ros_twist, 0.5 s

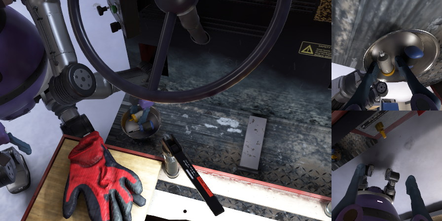R 404 -15 359, 0 0 -100, 0 -100 0, 100. L 260 396 36, 3 -30 -95, 100 6 1, 41. Camera 1001 179 1217, -50 22 -84, 48 87 -5

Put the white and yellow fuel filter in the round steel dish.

right_twist: {linear: {x: 0.000, y: 0.000, z: 0.000}, angular: {x: 0.00, y: 0.00, z: 0.00}}
right_gripper: {position: 0.100}
left_twist: {linear: {x: 0.023, y: 0.023, z: 0.085}, angular: {x: 0.09, y: 0.04, z: 0.02}}
left_gripper: {position: 0.042}
